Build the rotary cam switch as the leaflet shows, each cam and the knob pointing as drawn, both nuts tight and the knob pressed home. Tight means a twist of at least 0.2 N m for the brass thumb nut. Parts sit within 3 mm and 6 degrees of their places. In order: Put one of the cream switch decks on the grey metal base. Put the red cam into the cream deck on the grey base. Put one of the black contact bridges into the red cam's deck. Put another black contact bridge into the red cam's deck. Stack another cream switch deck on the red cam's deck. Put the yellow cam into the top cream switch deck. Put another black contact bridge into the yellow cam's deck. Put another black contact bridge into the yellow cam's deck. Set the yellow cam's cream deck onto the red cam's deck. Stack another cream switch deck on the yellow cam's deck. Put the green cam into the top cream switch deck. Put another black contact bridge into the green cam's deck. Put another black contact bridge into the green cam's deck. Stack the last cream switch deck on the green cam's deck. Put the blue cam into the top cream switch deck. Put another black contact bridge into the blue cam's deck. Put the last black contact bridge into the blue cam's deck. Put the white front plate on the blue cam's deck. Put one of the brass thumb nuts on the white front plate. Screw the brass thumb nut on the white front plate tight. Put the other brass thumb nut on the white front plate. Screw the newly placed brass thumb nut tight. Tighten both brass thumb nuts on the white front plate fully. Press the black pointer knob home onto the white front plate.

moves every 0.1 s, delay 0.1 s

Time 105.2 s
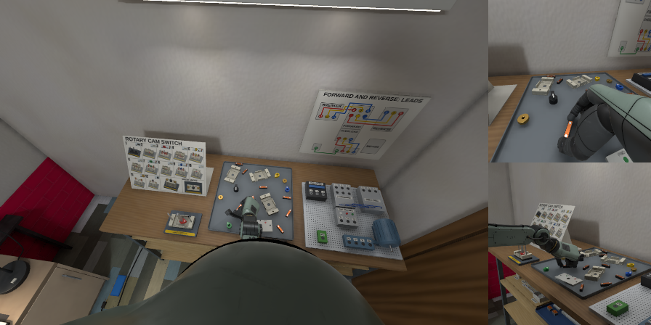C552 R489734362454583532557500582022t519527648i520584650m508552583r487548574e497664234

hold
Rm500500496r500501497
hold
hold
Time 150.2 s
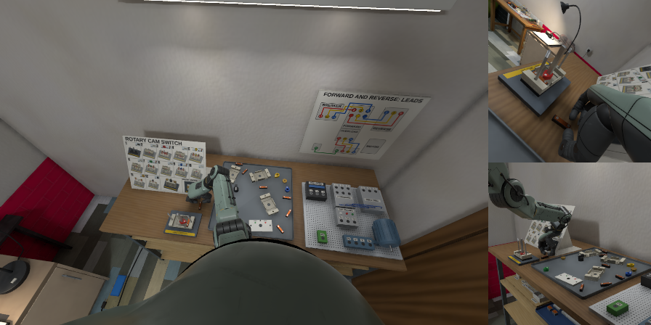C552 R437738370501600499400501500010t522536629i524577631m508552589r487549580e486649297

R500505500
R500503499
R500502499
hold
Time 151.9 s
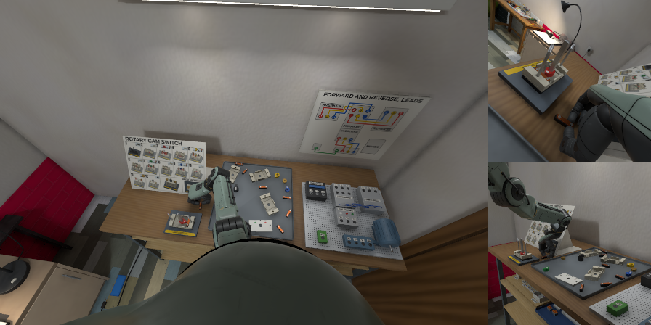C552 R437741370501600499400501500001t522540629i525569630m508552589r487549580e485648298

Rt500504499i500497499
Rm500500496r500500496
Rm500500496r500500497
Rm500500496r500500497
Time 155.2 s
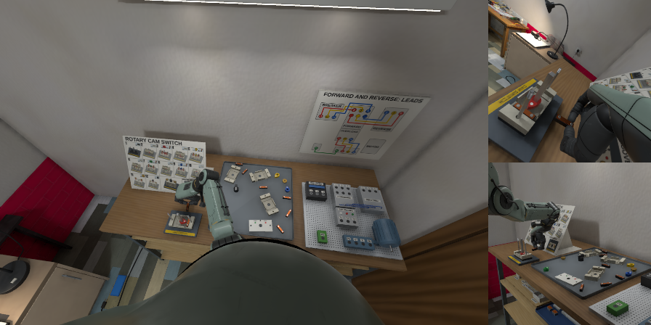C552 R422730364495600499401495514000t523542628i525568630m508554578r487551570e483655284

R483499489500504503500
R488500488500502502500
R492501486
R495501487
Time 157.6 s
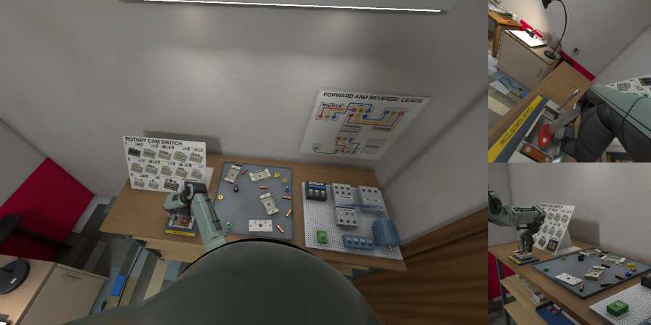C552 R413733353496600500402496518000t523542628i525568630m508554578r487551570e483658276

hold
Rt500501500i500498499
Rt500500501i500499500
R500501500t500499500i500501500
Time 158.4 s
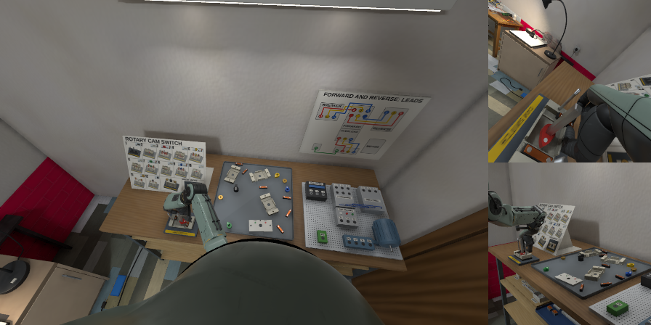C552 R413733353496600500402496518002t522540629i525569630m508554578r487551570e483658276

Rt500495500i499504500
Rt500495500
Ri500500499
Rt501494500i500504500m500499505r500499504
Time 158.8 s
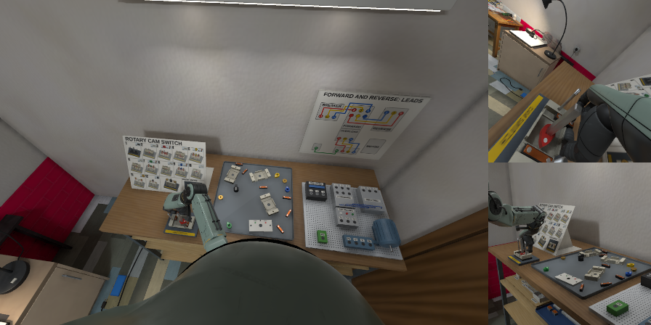C552 R413733353496600500402496518009t522536628i524574630m508554578r487551570e483658276

Rm500500507r500499506
R500498503t501494500i499506501m500500507r500499507
R501496506500499499500t501493500i499506500m500500506r500499506
R503493508500497499500t500495500i499505500m500499505
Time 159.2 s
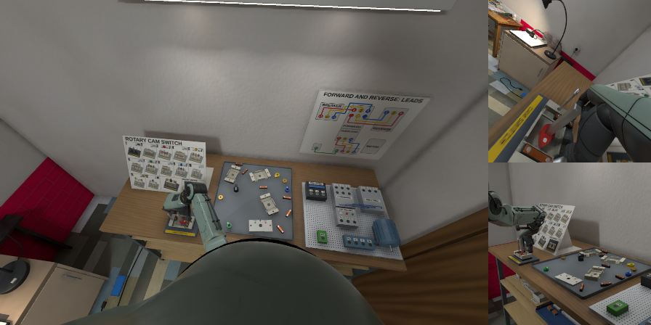C552 R413733354496600500402496518016t522530628i524578630m508553584r487549575e482658276

R505490508500495499500t499496500i499506500
R509488507500493499500t499499500r500500501
R514488506499492498500t499497501i499506500
R516491504499493498500
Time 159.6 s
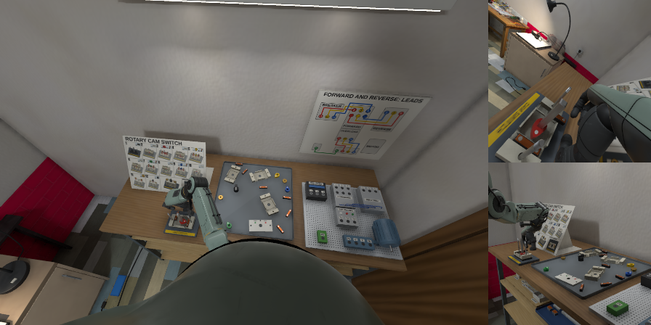C552 R415729357497600500401497511025t522525628i522585631m508552589r487549579e482657280

R515495502500494498500t498495506i499506504
R511499499500494499500t499497504
R508500499499496499500
R506500499499498499500
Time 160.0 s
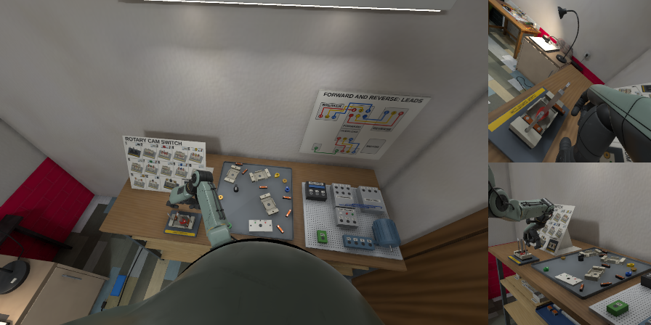C552 R421726358499600500400499500032t521520633i521592634m508552589r487549579e483656282

hold
hold
hold
R501500499500501500500t499496505i499503505
R504500498500502500500t499498503i499502502
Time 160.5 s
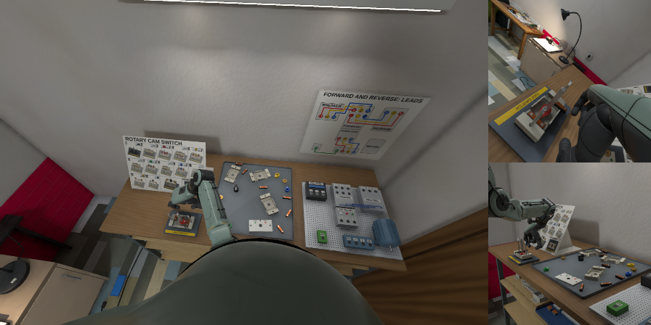C552 R423726357500600499400500499033t521520633i521592635m508552589r487549579e483656283

R506500497500503500500t499495508i499504507
R506499497500503499500t500498505i500501501
R505499498500503499500t499497506i499504507
R505500498500503500500t500497507i500505509
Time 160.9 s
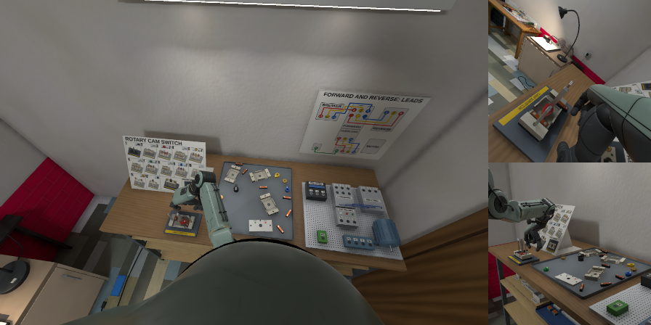C552 R425726356501600499400501503040t520515641i520596641m508552589r487549579e485657280

R503501499t498493507i500505508
Rt498493504i500507504
Rt500494502
Rt502497501
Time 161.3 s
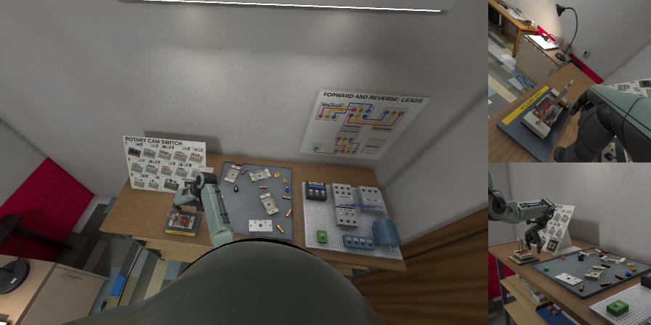C552 R426726356501600499400501505050t518509648i520603649m508552589r487549579e485658279

Rt502498500
hold
hold
R500501498
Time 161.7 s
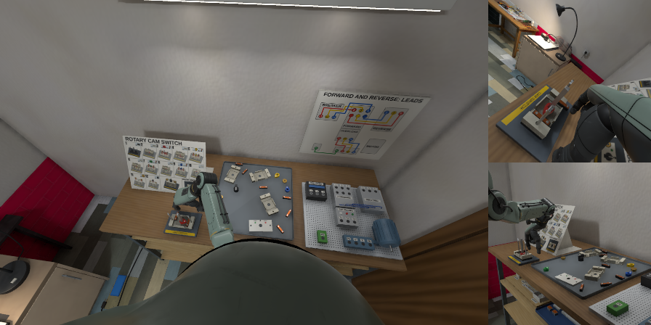C552 R426726356501600499400501505055t520506649i519607650m508552589r487549579e486658279

R500502496
R499501495
R499500495
R500500495
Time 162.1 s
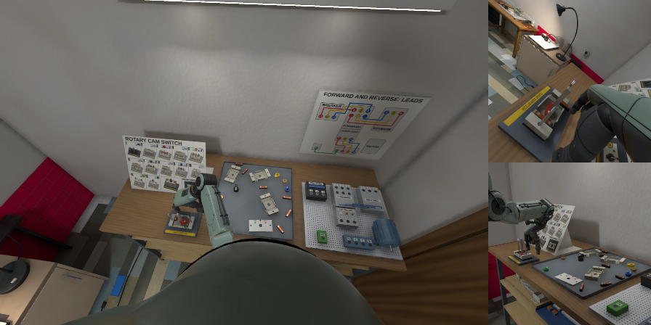C552 R426727354501600499400501505055t520505648i519607650m508552589r487549579e486658277

R500500494
R499499494
R499499495
R500499495
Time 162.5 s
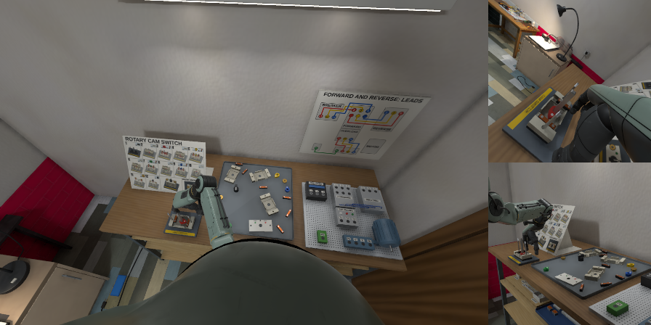C552 R426727352501600499400501505055t520505648i519607650m508552589r487549579e486659275

R500500495
R499500495
R499499495
R500499496
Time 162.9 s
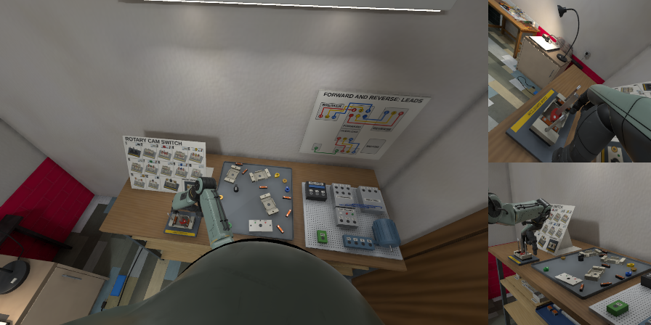C552 R426726350501600499400501505055t520505648i519607650m508552589r487549579e487660273

R500500497
R500500498
hold
hold
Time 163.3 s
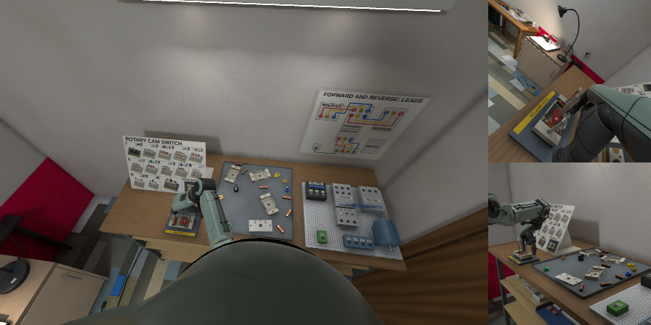C552 R426726349501600499400501505055t520505648i519607650m508552589r487549579e487660272

R500499501
R501497504
R503495508
R504493513
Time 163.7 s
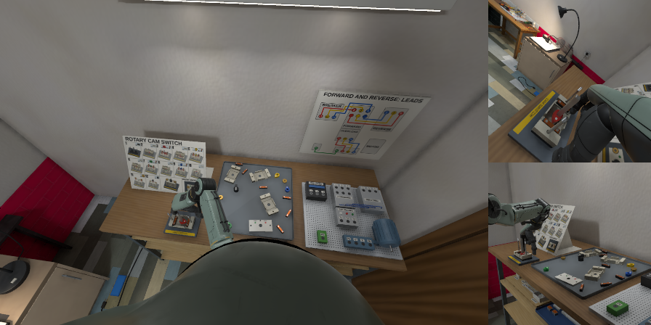C552 R426726350501600499400501505055t520505648i519607650m508552589r487549579e487659273

R506492516500501500500
R511493514500505500500
R515493510500510500500
R519494505500514500500
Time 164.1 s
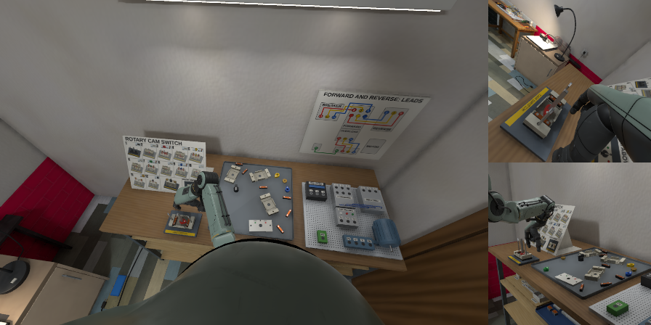C552 R429723355500600499400501509055t520505648i519607650m508552589r487549579e487659276

R522494503500517500500
R523495502500518500500
R524495502500518500500
R524496502501518500500
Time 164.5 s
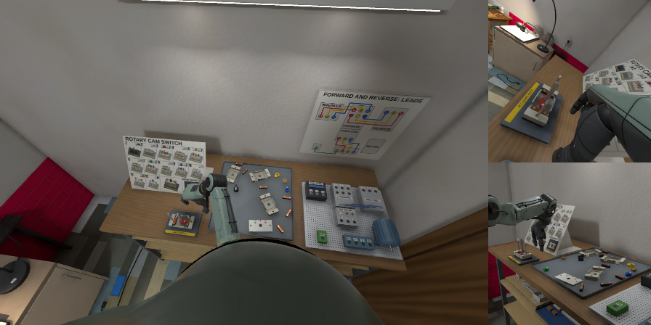C552 R438720358500600498405500533055t520505648i519607650m508552589r487549579e491661269

R523496501501518499500
R523495501500518499500
R523495502500518500500
R523495503500518500500
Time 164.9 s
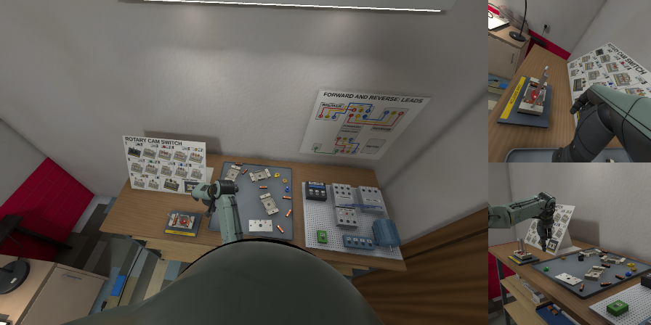C552 R450717359499600499420500560055t520505648i519607650m508552589r487549579e495663258

R523496502500518499500
R524496502500518499500
R524497502500518499500
R523498503500518499500
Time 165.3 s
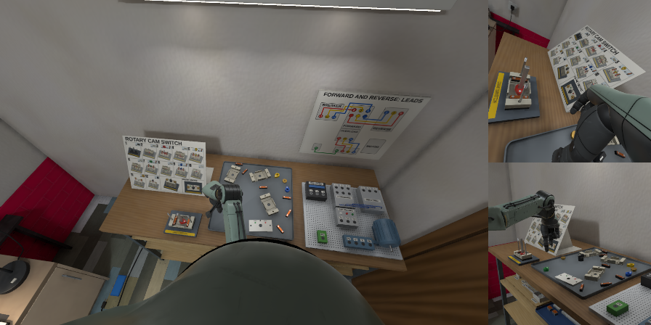C552 R460716359499600499438500578055t520505648i519607650m508552589r487549579e496664253

R523499503500518499500
R524500503501518500500
R524500503501518500500
R524500503500518499500
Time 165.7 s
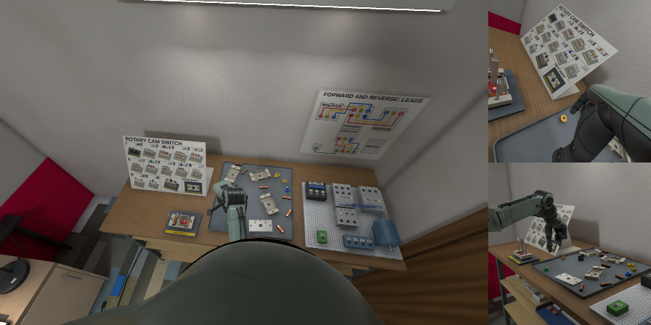C552 R471715361498600499462500592055t520505648i519607650m508552589r487549579e497664249

R524500503500518499500
R524500503500518499500
R524501503500518499500
R524501503500518499500
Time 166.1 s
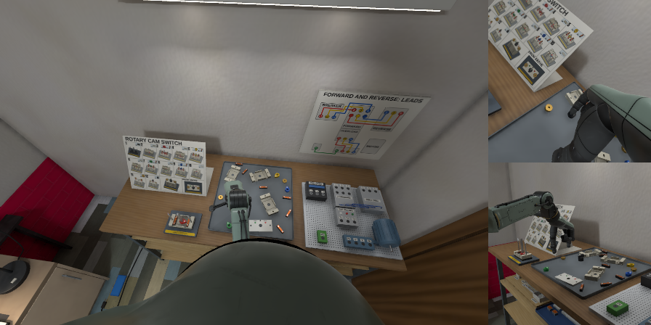C552 R483715362498600500493500600055t520505648i519607650m508552589r487549579e497664246

R524500503500518499500
R523500503500518499500
R522500503500518500500
R522501503500518500500
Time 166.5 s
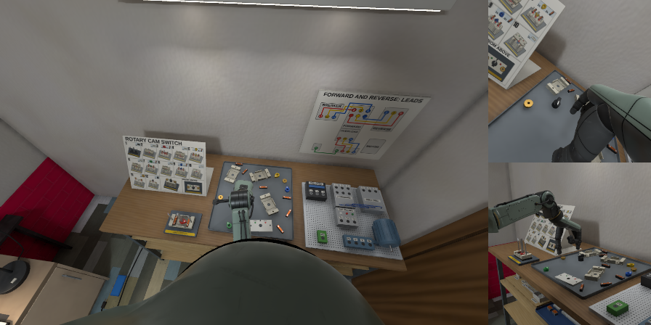C552 R494715363498600500521500598055t520505648i519607650m508552589r487549579e497664247

R521502503500518499500
R520504503499518499500
R519504503500518499500
R519504504500518499500
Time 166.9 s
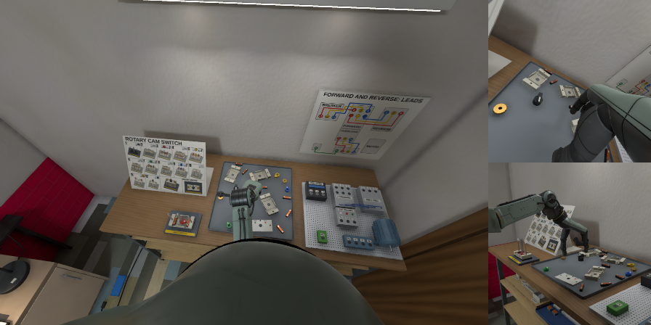C552 R502716364498600500544501590055t520505648i519607650m508552589r487549579e497664249

R520504504500518499500
R520504503500518499500
R519504503500518500500
R519504503499518500500
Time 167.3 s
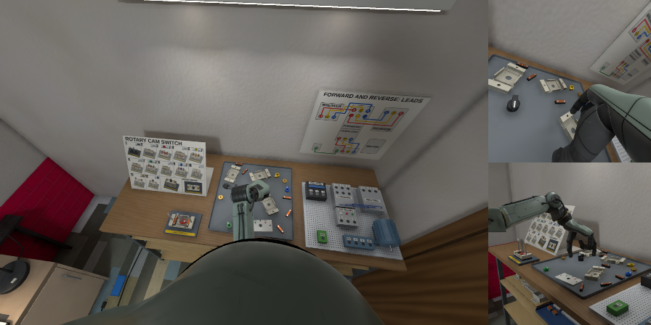C552 R512718366498600501570500572055t520505648i519607650m508552589r487549579e497664255

R519504503499517499500
R519504503500517499500
R518505502500516499500
R517508502500513500500
